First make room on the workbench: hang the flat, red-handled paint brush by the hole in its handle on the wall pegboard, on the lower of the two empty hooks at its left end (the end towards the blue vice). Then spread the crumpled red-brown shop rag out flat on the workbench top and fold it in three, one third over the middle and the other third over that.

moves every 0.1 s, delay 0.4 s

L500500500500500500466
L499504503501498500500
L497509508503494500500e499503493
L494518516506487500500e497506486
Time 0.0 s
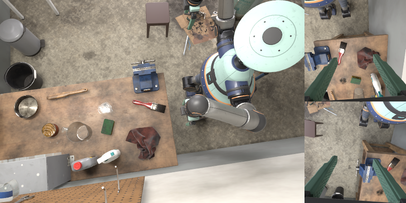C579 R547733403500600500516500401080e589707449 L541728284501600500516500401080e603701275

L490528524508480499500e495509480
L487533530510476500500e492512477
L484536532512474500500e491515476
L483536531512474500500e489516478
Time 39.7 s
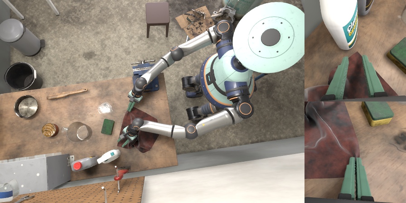C579 R466835304465575444415500553002e540794386 L456830251452576455432500573030e555774268

hold
hold
L498503500500501500500
L495507500499502501500
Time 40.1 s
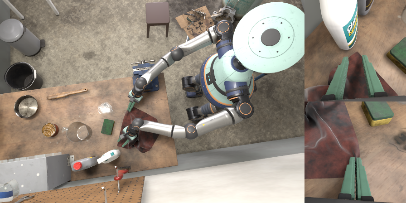C579 R466835304465575444415500553002e540794386 L456830251452576455432500573030e555774268

L494512500499502501500
L495515499499502500500
L497515500
L499514500500501500470
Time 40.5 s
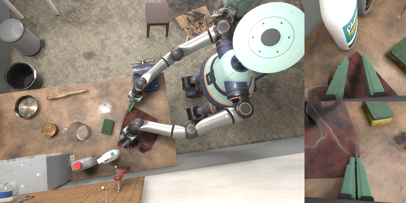C579 R466835304465575444415500553002e540794386 L456831251451575456432500574030e555775269

L500510500
L501509500500500500500
L501509500
hold
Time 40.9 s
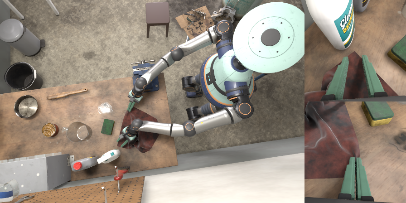C579 R466835304465575444415500553002e540794386 L454837251450575456434500575030e554779272

hold
hold
hold
hold
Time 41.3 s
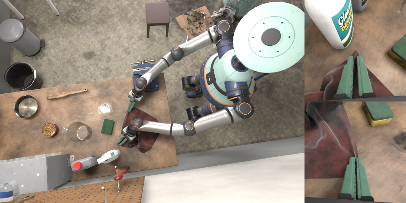C579 R467835304465575444415500553002e540794386 L453837251449574456435500576002e554779272

hold
R500497500502501499500 L504503499502500498500
R502492500503501499500e500497497 L506496499504500497500
R506484500505501499500 L509482499506500497500
R511478501506501499500 L513468500507500497500
R517472502506501499500e497494501 L520464501507499497500e513472473
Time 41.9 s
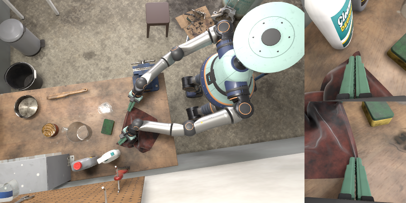C579 R467835304465576445415500553002e540794385 L454837251449574457435499576002e554779271

R521471503505501497500e496493505 L525466501506499497500
R524469503504501496500 L529467501505498497500
R526469502504500497500 L531468502505497496500
R527470502504500497500 L532468502505496496500
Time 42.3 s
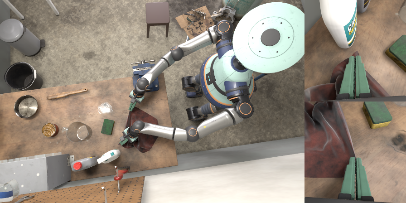C579 R471826304466581452416496554002e539792385 L460826251452580464434495575002e558770262

R528471503504500496500 L533469502505496496500
R529470503504501496500 L535470502504496495500
R530472503504501497500 L536472502502496494500
R532473502503500497500 L538473502501496493500
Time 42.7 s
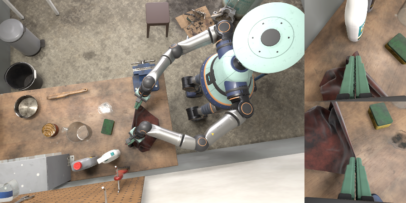C579 R482812306469585457416497555002e537788387 L473812252458585468431493572002e567761251

R533475503503500497500 L539474502501495492500
R533475503503501497500e499486499 L539474502501495491500
R532475503503501498500e497477502 L539475503501495491500
R532475503503500498500e497473503 L539475502501495491500
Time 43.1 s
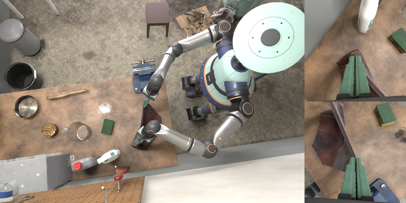C579 R496800307473588462417498555002e536783387 L488800253466589469427496568002e574755245

R532474503503500497500e498471503 L539474502500495491500e506492498
R532474503502500497500e500468503 L538473503499495491500e513478501
R532474503503501497500e502466503 L538473503499495491500e518466504
R532472504503501497500e505464501 L539471503499495491500e519465506
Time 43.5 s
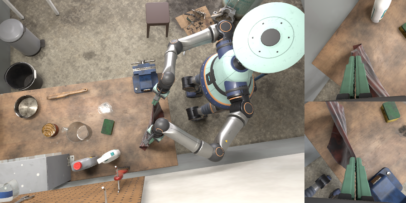C579 R512787309475591466417498556002e535774388 L507787254481593468422505562002e580749242

R532472503503500497500e507463501 L538473502499495491500e519469508
R530474503503500497500e509464502 L536474502498496491500e518472509
R528476503e510465502 L533475503498496492500e516475509
R521481502501500498500e509472502 L525481502499497494500e513480509
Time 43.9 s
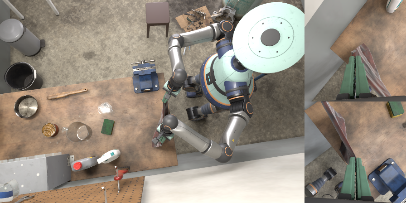C579 R524776310478593470418499557002e536759389 L521777255494594466419515557002e586738243

R513488501501500498500e508480502 L516489501499498495500e509486507
R506495500501500499500e505489501 L507495500e504492505
hold
R500500500
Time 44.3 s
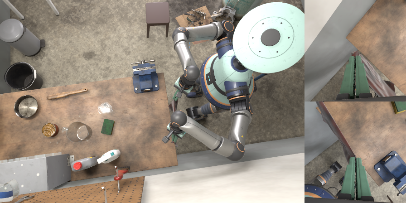C579 R536766311480594473418499557002e540745389 L535767256506593464418525552002e594727247

L500500500
hold
hold
hold
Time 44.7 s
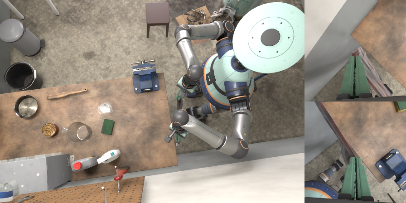C579 R538765311481595474418499557002e541742390 L537765256508593464419527552002e595725248

L500499499
hold
hold
hold
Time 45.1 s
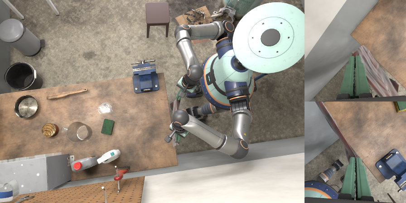C579 R538765311481595474418499557002e541742390 L537765256508593464419527552002e595725248

hold
hold
hold
hold
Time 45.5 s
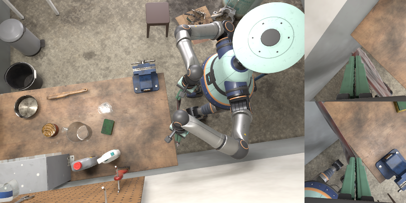C579 R538765311481595474418499557002e541742390 L537765256508593464419527552002e595725248

hold
hold
hold
hold
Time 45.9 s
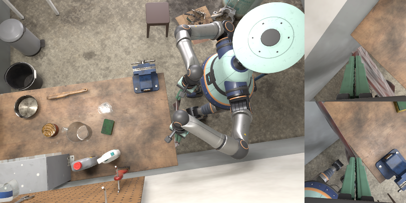C579 R538765311481595474418499557002e541742390 L537765256508593464419527552002e595725248

hold
hold
hold
hold
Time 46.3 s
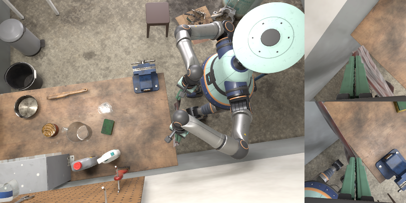C579 R538765311481595474418499557002e541742390 L537765256508593464419527552002e595725248

hold
hold
hold
R496506499501500499500e500499501 L496507499501499499500
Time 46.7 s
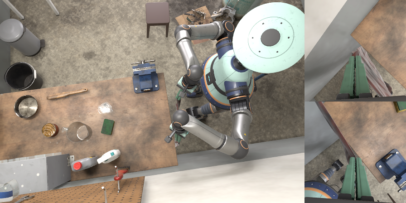C579 R538765311481595474418499557002e541742390 L537765256508593464419527552002e595725248

R491514497503501498500e501498500 L491515497502499498500
R483526495504501497500e499506497 L483526495504500498500
R477535495504500497500 L477535494505501499500
R473541497504501497500 L472540496506501500500
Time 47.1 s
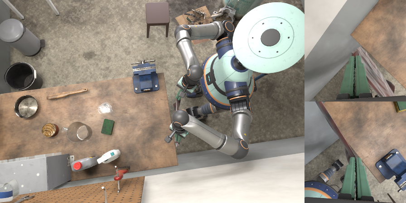C579 R537766311482595474418499557002e541742390 L537766256509593465419527551002e594725248

R470542499504502497500 L469541499506502501500
R469541500503502498500 L468540500504502501500
R469539501502502498500 L468538500503502501500
R468537501502502499500 L468536500503502501500
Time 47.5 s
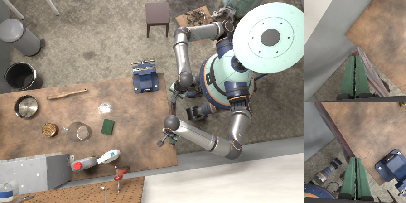C579 R528780309486597480418500558002e540747388 L527780254511595472419525554002e588731247

R467535501502502499500 L467535501503502501500
R467535501501502500500 L467535501502502501500
R467534501500502501500 L467535500502502502500
R468532502499502502500 L468533500501502504500
